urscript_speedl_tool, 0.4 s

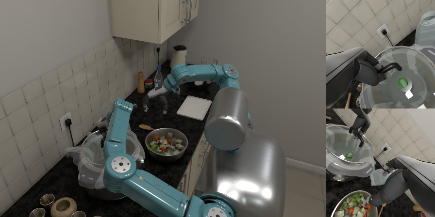R -16 687 1030, 0 100 0, -98 0 22, 75, tips 16 2 124, 21 92 125, 4 92 125. L -214 747 894, 8 99 6, 92 -5 -39, 0, tips 16 -41 123, 21 -49 124, 7 -46 122. Base. Camera 1947, 2 55 84, 100 -3 0

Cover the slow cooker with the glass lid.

speedl(in_tool([0.000, 0.000, 0.000, 0.00, 0.00, 0.00]), a=5) # right
rq_move(56) # right
set_thumb([0.000, 0.000, 0.000]) # right
set_index([0.000, 0.000, 0.000]) # right
set_middle([0.000, 0.000, 0.000]) # right
speedl(in_tool([0.009, -0.003, 0.016, 0.00, 0.00, 0.00]), a=5) # left
rq_move(255) # left
set_thumb([0.000, 0.000, 0.000]) # left
set_index([0.000, 0.000, 0.000]) # left
set_middle([0.000, 0.000, 0.000]) # left
set_base([0.000, 0.000, 0.000])
